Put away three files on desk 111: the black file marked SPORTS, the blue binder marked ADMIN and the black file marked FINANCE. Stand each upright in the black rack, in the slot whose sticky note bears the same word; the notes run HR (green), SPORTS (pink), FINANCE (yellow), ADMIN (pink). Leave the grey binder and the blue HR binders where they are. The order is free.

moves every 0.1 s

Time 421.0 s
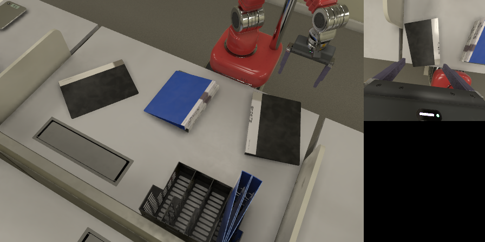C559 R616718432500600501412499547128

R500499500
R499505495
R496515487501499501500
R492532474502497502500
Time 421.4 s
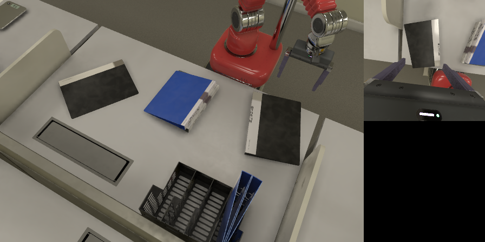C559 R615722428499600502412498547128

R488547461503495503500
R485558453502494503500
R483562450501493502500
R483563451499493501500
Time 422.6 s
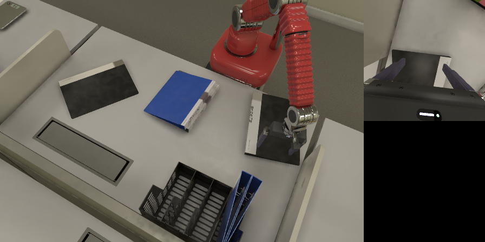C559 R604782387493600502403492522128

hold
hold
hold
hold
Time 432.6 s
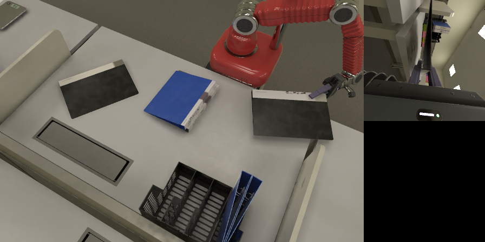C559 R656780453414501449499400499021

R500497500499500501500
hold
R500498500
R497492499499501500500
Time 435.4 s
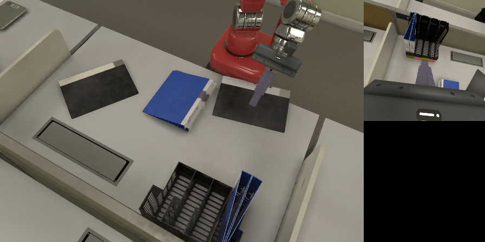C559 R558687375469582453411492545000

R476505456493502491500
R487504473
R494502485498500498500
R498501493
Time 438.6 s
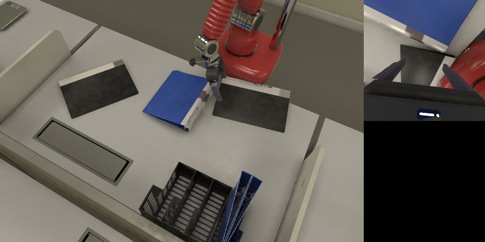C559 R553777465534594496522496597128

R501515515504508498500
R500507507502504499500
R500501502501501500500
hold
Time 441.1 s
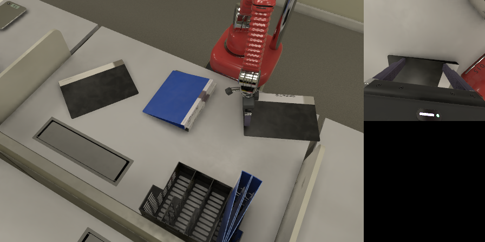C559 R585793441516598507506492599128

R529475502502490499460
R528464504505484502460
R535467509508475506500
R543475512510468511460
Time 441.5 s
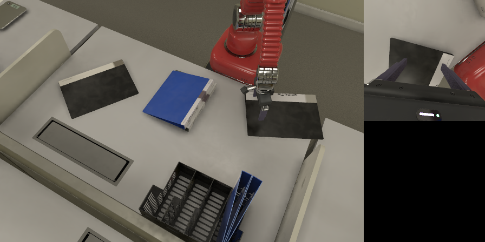C559 R595784442512598513490488599117

R549481513510466513460
R551484513509467513462
R554486513507468512500
R558488515506469511500
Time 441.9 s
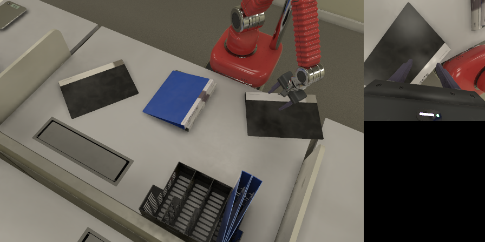C559 R617776448482595525447469579077

R562489517507471510500
R567491519508472511500
R571493521509471513500
R572497523509470516500
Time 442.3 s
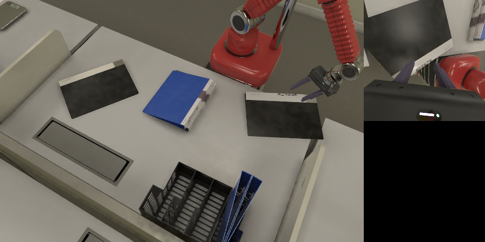C559 R643772455456587521427452549066

R569502523509469519500
R561509523507468523500
R553515522505467525500
R541524521502464528500
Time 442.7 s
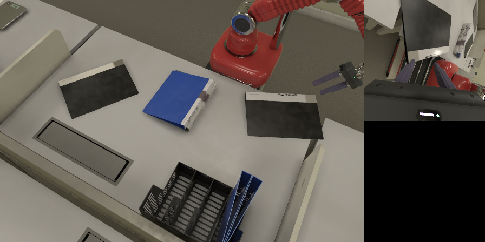C559 R668775465426568502433427511066

R528532518500462531500
R512535513498464534500
R496534506494471536500
R488527501491479533500
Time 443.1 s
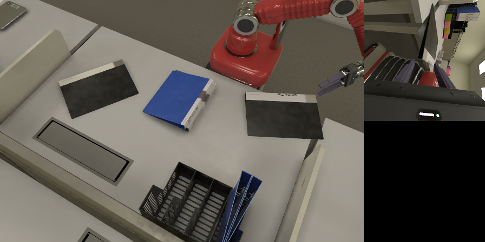C559 R675788470412529462473404490066

R488517499491487525500
R492507499492493516500
R495502499495497508500
hold
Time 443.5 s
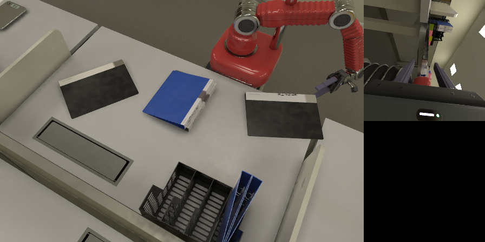C559 R671793470414501449499400500066

R499498499499500501500
hold
R499499500500500500500
hold
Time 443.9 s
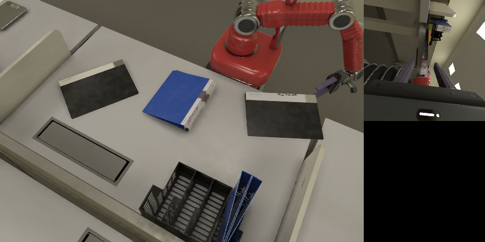C559 R671793470414499449500400501066

R499499500500500500479
R495498498
R488498495
R480498491
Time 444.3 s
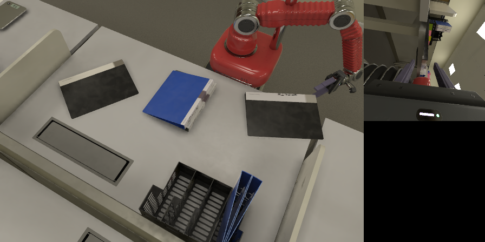C559 R669793469414500449500400501059

R474498489
R472498487
R474498487
R477498488
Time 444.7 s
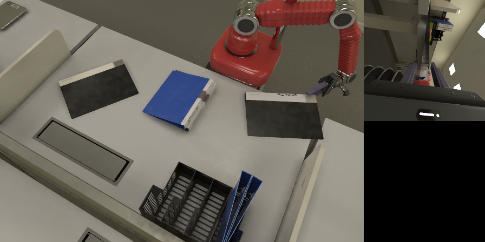C559 R658793464414499449500400500045

R480498489
R484498492
R489499494
R495499497
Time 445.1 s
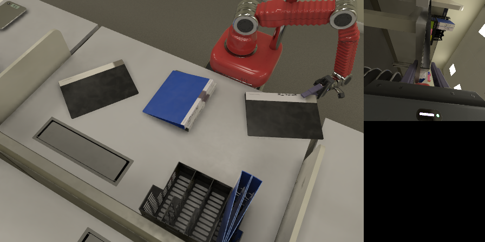C559 R652793460414500449500400500045

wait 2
R500498500500500500460
R500498500500500500460
R500499500500500500460
R500499500
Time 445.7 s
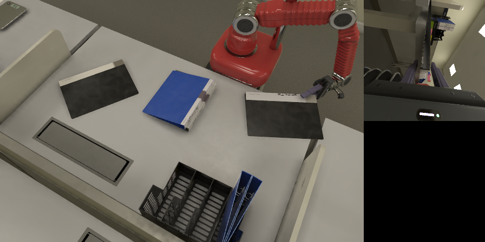C559 R651793460414500449500400500040

hold
R500498500500500500464
hold
hold
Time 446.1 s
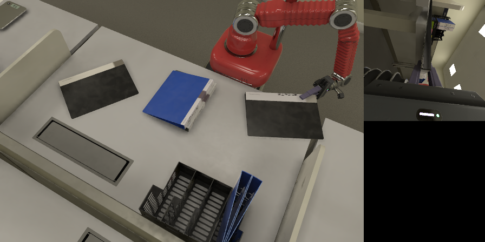C559 R651793460414500449500400500021

R500496500
R499490499
R499482498
R498473497
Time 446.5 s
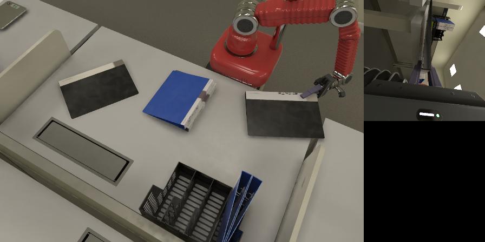C559 R651789459414501449499400500021

R499470498
R498474498
R499483499
hold
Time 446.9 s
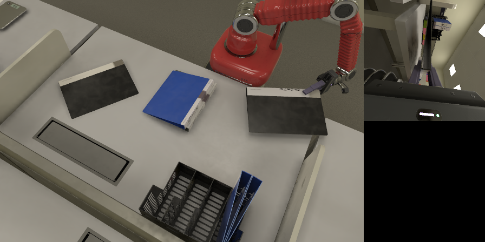C559 R651780459414501449499400500021

R500496500
hold
hold
R494489496501503500500
R485478492503506498500
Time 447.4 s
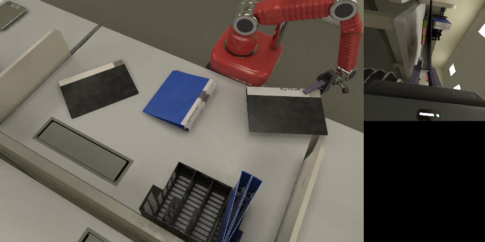C559 R650779458414501450499400499021

R470465485505510494500
R459457480506513491500
R451453476505515488500
R448452475503514487500
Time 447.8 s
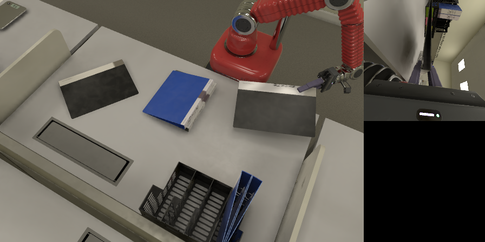C559 R635765451408516466486401492021

R449452474500512487500
R451451472497510488500
R455449469494508488500
R458446467491507489500
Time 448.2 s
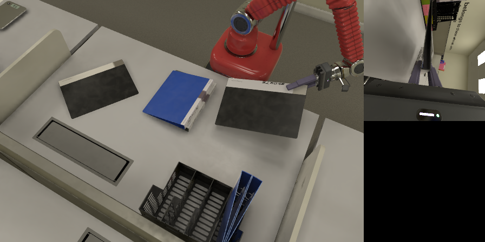C559 R616746440408534479465406497021

R462444465488506489500
R465443463487506489500
R467442462486506488500
R467442462486507487500
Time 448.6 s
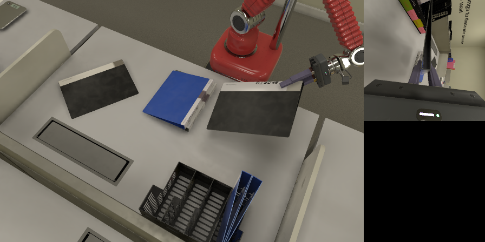C559 R602725425414548481449415515021

R466442462486507486500
R464444462487507484500
R461447463487507482500
R459450462487506480500
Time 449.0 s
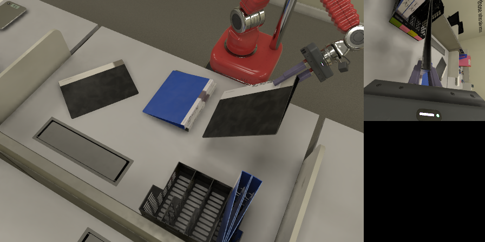C559 R588705410426564480433434534021

R458455459487504478500
R457460455486502477500
R457467449484500477500
R457475444483498478500
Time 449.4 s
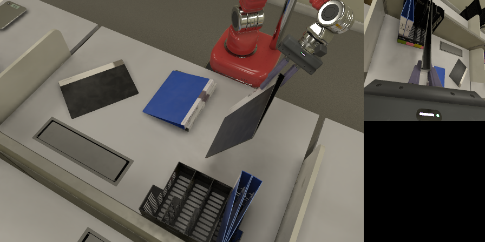C559 R571690393451582470417467545021

R457487440483498481500
R460497440485499485500
R469503452489499490500
R480505467494499495500
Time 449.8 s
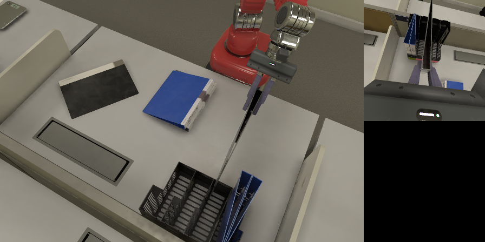C559 R558688372471584455412495547021

R490503482496500498500
R497502490
R499499497
hold
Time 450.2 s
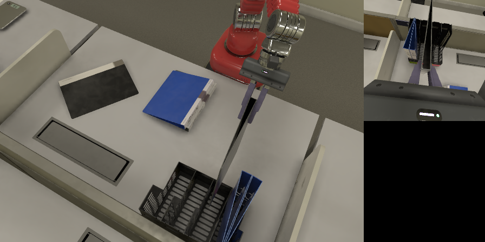C559 R554689366474583451412500547021

R500498499
hold
hold
hold
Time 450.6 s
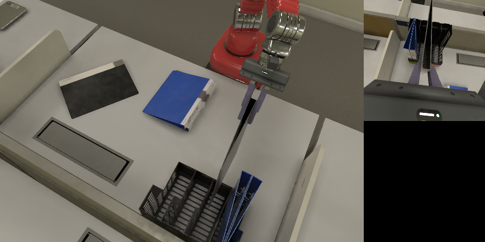C559 R553690365474583451412500547021

R496498491
R491497480
R483499464
R479498454499500500500
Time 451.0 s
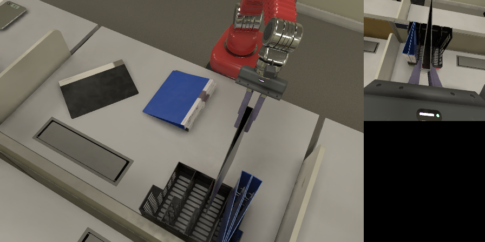C559 R549690355474584452412500547021

R477502449
R477503453
R482509463
R487513474
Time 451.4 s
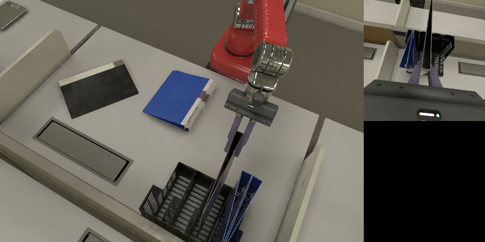C559 R541693338475584452412500547021

R493518486
R497522494
R500530500
R501537501
